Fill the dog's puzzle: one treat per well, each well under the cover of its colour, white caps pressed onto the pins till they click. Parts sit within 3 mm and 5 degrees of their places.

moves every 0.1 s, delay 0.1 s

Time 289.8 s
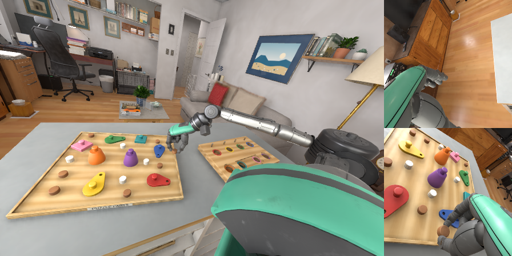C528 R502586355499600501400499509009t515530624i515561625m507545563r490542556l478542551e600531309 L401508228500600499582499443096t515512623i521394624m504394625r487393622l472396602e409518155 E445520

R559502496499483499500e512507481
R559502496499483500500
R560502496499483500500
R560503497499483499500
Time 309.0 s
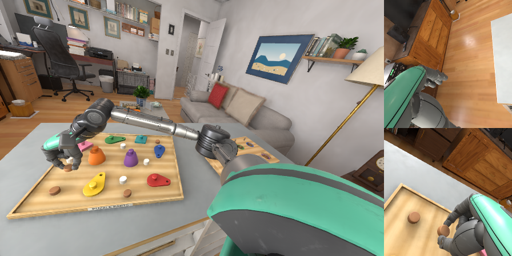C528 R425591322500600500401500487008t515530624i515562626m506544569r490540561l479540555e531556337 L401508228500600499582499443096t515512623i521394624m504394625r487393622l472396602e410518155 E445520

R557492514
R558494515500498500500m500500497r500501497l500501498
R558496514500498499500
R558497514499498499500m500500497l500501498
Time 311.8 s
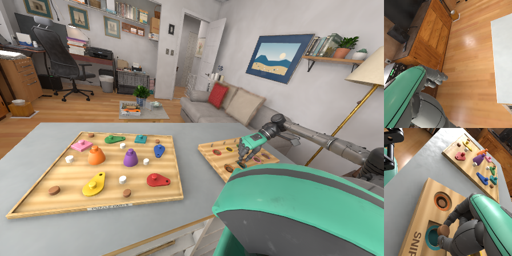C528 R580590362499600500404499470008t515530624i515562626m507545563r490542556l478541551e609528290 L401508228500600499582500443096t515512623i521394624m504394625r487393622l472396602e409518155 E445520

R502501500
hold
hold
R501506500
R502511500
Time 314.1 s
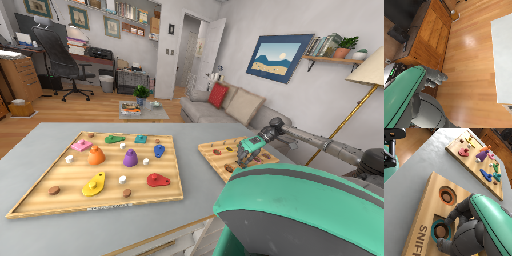C528 R581593363500600500404500470016t515526625i515568625m507545567r490540560l479539554e608529291 L401508228500600499582500443096t515512623i521394624m504394625r487393622l472396602e409518155 E445520

R473486496500501500500i500499500m500498504r500500502l500500503
R457491494500502500500l500500503
R448494491500502500500m500499503r500500502l500500504
R444496488500503500500m500500502r500500502l500500502
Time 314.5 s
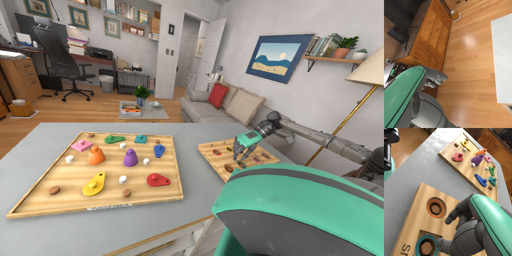C528 R571587361500600500404500472015t515525625i515569625m507543571r490540562l478539557e609527290 L401508228500600499582500443096t515512623i521394624m504394625r487393622l472396602e409518155 E445520

R443497486500504501500m500500502r500500502
R444498485500504501500r500500502l501500501
R444498485500504501500m499501502r500500502
R444499484501504501500
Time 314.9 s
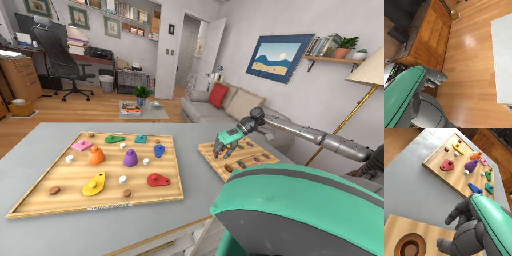C528 R550586357501600500403501476015t515525625i515568625m507542573r490540564l478539559e608526291 L401508228500600499582500443096t515512623i521394624m504394625r487393622l472396602e410518155 E445520

R444500483501504501500
R444499483500504501500
R444499482500504501500
R444500482500504501500
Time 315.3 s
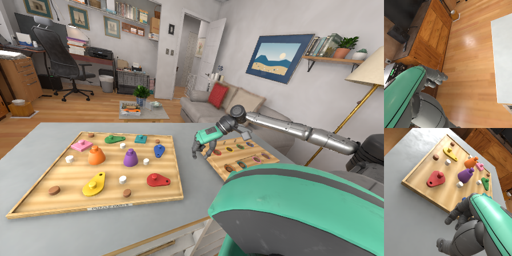C528 R526586350501600500402501481015t515525625i515568625m506543574r490540566l479539560e605524296 L401508228500600499582500443096t515512623i521394624m504394625r487393622l472396602e410518155 E445520

R444501481500503501500
R445501481501503502500
R445500480501504502500
R445500479500504501500
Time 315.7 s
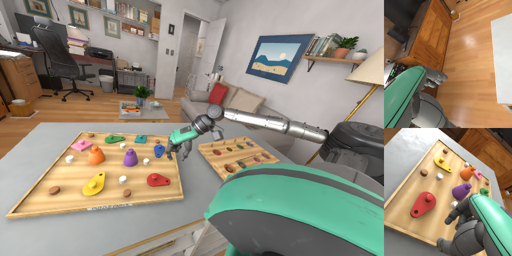C528 R503586342501600500401501486015t515525625i515568625m506543574r490540566l479539560e599524308 L401508228500600499582500443096t515512623i521394624m504394625r487393622l472396602e409518155 E445520

R445501479500504501500
R446502479500504501500
R446502478500504501500
R446502478500504501500
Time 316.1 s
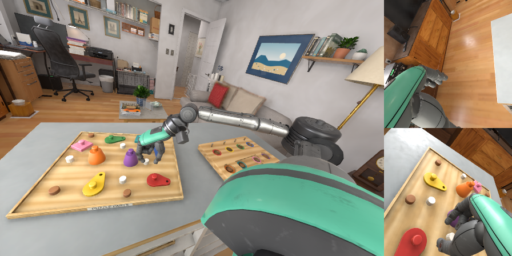C528 R477586333501600500400501492015t515525625i515568625m506543574r490540566l479539560e586532323 L401508228500600499582500443096t515512623i521394624m504394625r487393622l472396602e410518155 E445520

R446501477501504501500
R446502476501504501500e434540523
R447503476501504501500e432534516
R447504474501504500500e432528510
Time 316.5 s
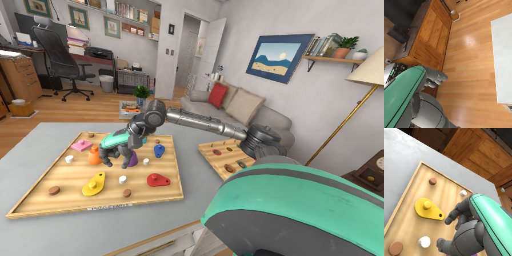C528 R454587323500600500400500497015t515525625i515568625m506543574r490540566l479539560e563548335 L401508228500600499582500443096t515512623i521394624m504394625r487393622l472396602e410518155 E445520

R448505473500504500500
R451506474501504501500
R458508476501503501500
R468508481501502500500
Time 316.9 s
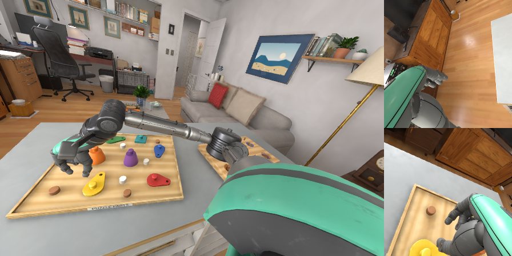C528 R433588313500600500400500502015t515525625i515568625m506543574r490540566l479539560e538557337 L401508228500600499582500443096t515512623i521394624m504394625r487393622l472396602e410518155 E445520

R480509487
R490508493
R497504497
hold
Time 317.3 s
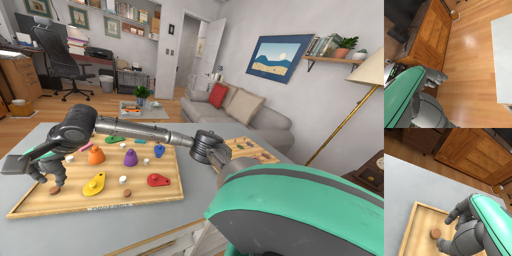C528 R423591307501600500400501504015t515525625i515568625m506543574r490540566l479539560e526561335 L401508228500600499582500443096t515512623i521394624m504394625r487393622l472396602e410518155 E445520

hold
hold
R502509499
R502518499
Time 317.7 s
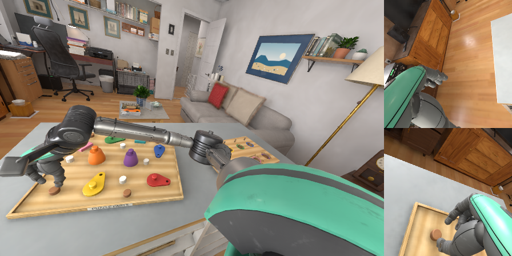C528 R423592307500600500400500504015t515525625i515568625m506543574r490540566l479539560e526561335 L401508228500600499582500443096t515512623i521394624m504394625r487393622l472396602e410518155 E445520

R503519499
R502514499
hold
R501503499
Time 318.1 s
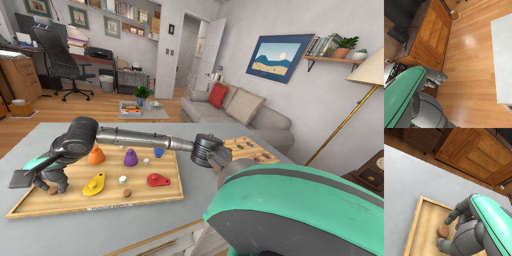C528 R423599306500600500400500504015t515525625i515568625m506543574r490540566l479539560e528563334 L401508228500600499582499443096t515512623i521394624m504394625r487393622l472396602e410518155 E445520

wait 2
Rt500506500i500495500
hold
Rt500506500i500494500
R501501500t500505500i501493500
